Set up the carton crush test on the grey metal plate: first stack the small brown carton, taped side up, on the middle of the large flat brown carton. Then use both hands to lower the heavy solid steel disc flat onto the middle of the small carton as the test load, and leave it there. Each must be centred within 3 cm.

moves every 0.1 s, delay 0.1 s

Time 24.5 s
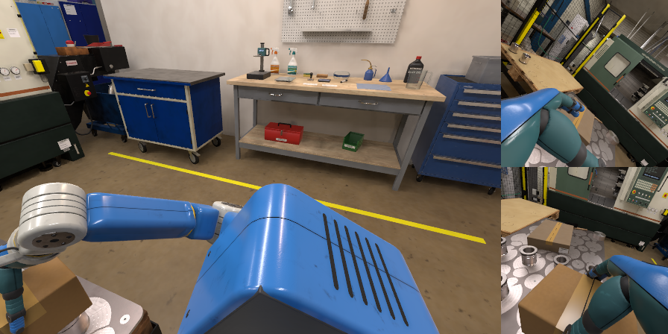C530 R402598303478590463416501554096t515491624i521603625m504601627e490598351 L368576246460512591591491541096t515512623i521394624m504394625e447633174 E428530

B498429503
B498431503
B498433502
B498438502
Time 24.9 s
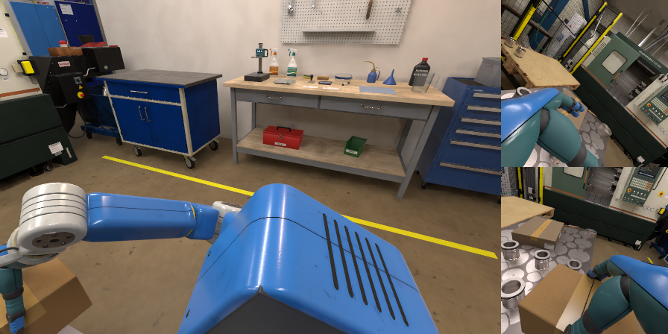C530 R402598303478590463416501554096t515491624i521603625m504601627e491598354 L368576246460512591591491541096t515512623i521394624m504394625e448633178 E428530

B498439502
B498444502
B498447502
B498450502
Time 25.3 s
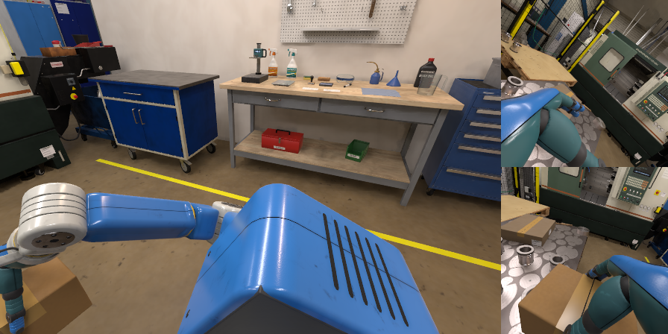C530 R401598303478590463416501554096t515491624i521603625m504601627e489598350 L368576246460513591591491541096t515512623i521394624m504394625e447633174 E428530

B498453501
Rt500543502i500476504 B499457501
B499461501
B499466501
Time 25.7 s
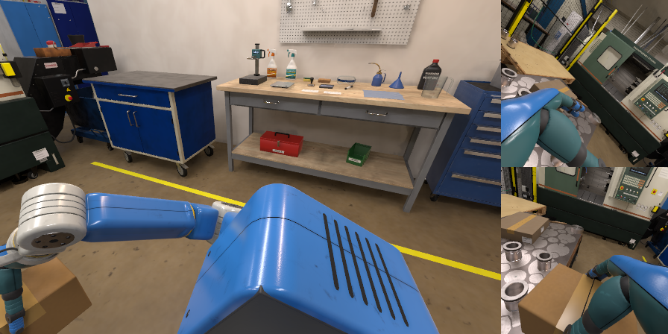C530 R401598303478590463416501554096t515491624i521603625m504601627e489598350 L368576246460512591591491541096t515512623i521394624m504394625e447633174 E428530

B499471501
B499475501
B499479501
B499483501
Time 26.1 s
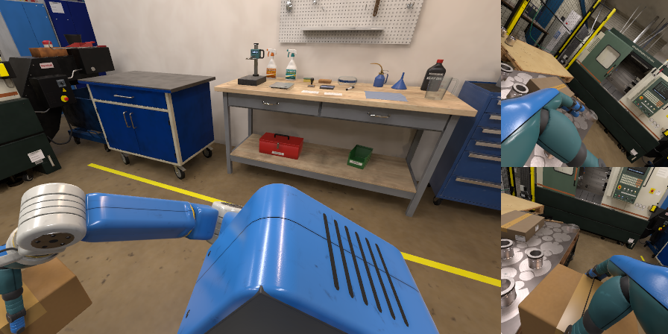C530 R401598303478590463416501554096t513491624i521603625m504601627e489598350 L368576246460513591591491541096t515512623i521394624m504394625e447633174 E428530

B500487501
B500493500
Rt503542502 B500497500
B500497503
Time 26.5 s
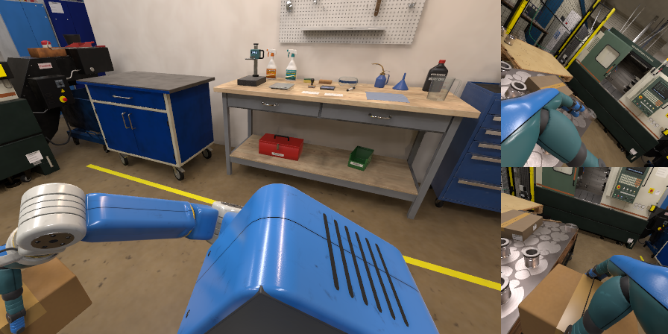C530 R401598303478590463416501554096t513491624i521603625m504601627e489598350 L368576246460513591591491541096t515512623i521394624m504394625e446633173 E428530

B500492507
B500486512
B499481516
B500475521
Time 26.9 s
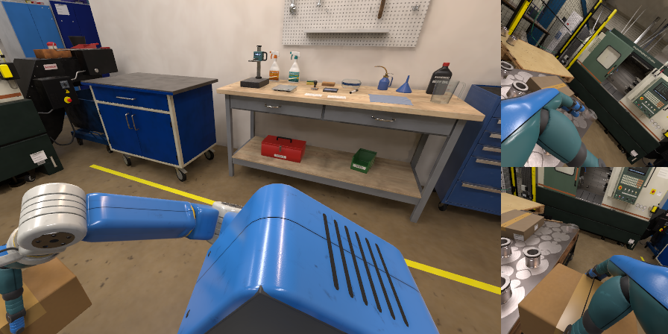C530 R402598304478591464416501554096t514491624i521603625m504601627e490598352 L368576246460512591591491541096t515512623i521394624m504394625e447633176 E428530

B500470526
B500465531
B500461535
B501455539
